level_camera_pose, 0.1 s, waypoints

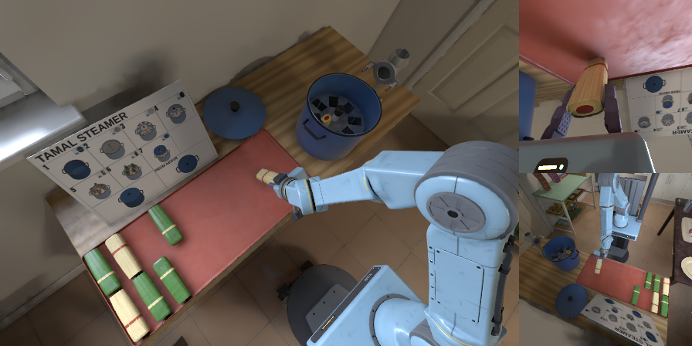R 105 728 251, -36 83 42, -76 0 -65, 42. Base. Camera 1655, 8 93 37, 100 -8 0
R526682313464583542424500435042 B500500500

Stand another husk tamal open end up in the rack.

R524678315473591532424500434033 B499500500
